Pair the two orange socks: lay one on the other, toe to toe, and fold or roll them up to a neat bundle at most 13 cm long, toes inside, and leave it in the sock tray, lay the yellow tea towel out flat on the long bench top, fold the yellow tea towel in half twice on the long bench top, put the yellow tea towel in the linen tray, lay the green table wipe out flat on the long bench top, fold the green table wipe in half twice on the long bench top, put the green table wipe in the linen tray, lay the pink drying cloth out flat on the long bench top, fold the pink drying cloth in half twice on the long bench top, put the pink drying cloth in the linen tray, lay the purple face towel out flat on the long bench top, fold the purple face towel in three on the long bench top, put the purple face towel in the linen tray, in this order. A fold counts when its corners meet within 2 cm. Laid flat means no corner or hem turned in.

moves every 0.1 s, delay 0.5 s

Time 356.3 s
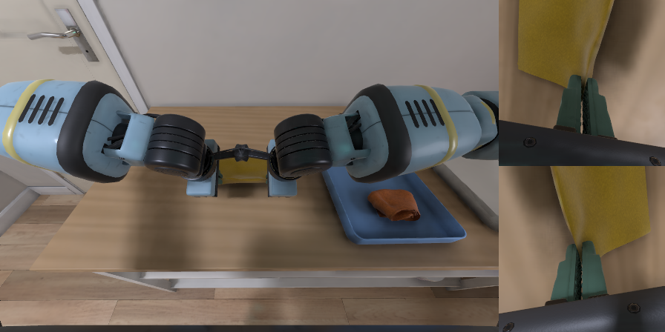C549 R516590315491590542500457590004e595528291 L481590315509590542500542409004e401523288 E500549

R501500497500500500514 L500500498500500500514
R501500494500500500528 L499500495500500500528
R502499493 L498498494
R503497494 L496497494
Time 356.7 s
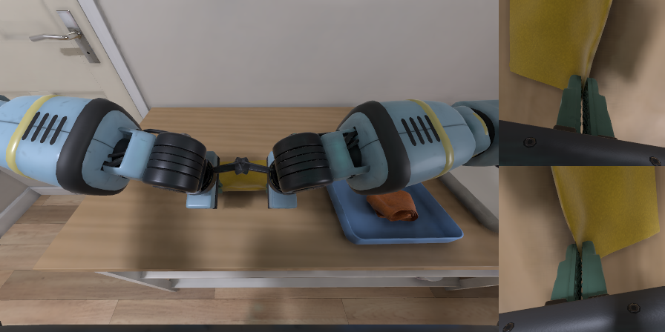C549 R516592313491590542500458591004e595529291 L481592313509590542501542409004e401524288 E500549

R509496496 L491497495
R514497498 L486497496
R518496499 L482495498
R518493500500500500507 L482493500500500500507
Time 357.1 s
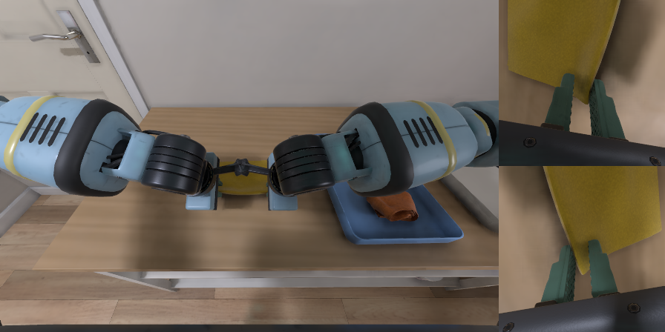C549 R516592311491590542500458591030e596529291 L481592312509590542500542409031e400524288 E500549

R517492502496500500500 L484492501496500500500
R516492503491500501513 L485493502492500500517
R516491507487500501500 L484491507488500499500
R517489513485500501510 L483488513485501499510e490494490
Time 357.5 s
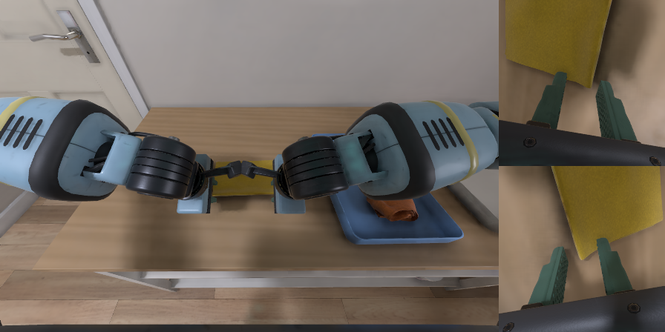C549 R520590310491590542500457591032e601528289 L476590310509590542500542409032e394524285 E500549

R514488521484500501500e505494496 L486486521483501499500
R511487526484500500500 L490487526484500500500
R506490524488500500500 L494490524488500500500
R503496516492500500500 L496496517492500500500
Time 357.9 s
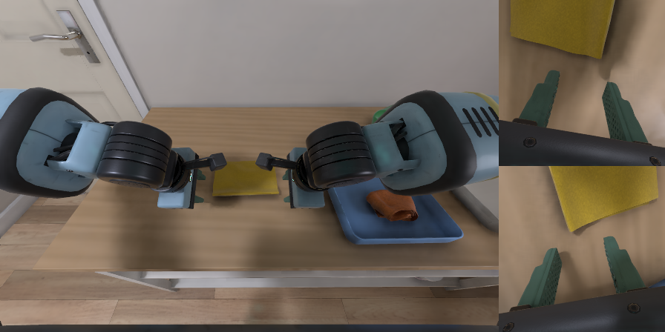C549 R528587311491593534501466594050e609527284 L469587311509593535501535406050e388523280 E500549

R501498508 L499498509
hold
R500500500 L500500500500500500500
hold
